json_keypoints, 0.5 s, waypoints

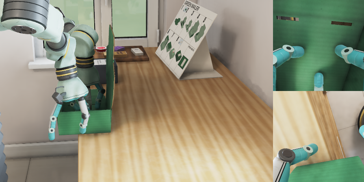R 480 -175 819, 18 -20 -96, -60 76 -26, 100, tips 0 -10 147, 70 43 147, -74 36 146. L 505 33 796, 1 0 -100, 82 57 1, 60, tips 0 40 146, 31 -18 145, -33 -19 145. Base. Camera 495 -1341 1355, 12 93 -34, 99 -13 0
{"right": {"points": [458.4, -151.5, 935.1, 515.3, -220.8, 835.2, 443.7, -129.4, 803.5], "thumb": [0.0, -10.0, 146.9], "index": [70.2, 43.0, 146.6], "middle": [-73.9, 36.1, 146.4]}, "left": {"points": [504.1, 32.8, 916.0, 538.3, 55.5, 796.3, 472.5, 9.6, 795.7], "thumb": [0.0, 40.4, 145.7], "index": [31.2, -18.3, 144.5], "middle": [-33.0, -18.6, 144.9]}, "base": [0.0, 0.0, 0.000]}

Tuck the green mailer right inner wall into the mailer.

{"right": {"points": [471.3, -149.4, 933.7, 536.5, -206.4, 835.6, 455.1, -149.5, 803.9], "thumb": [0.0, -9.6, 146.1], "index": [69.5, 43.0, 147.0], "middle": [-65.1, 30.8, 150.6]}, "left": {"points": [503.1, 34.0, 905.5, 540.0, 60.5, 785.5, 465.7, 8.4, 785.4], "thumb": [0.0, 43.4, 146.5], "index": [37.3, -22.0, 146.4], "middle": [-37.4, -21.2, 146.3]}, "base": [-0.1, 0.1, 0.000]}
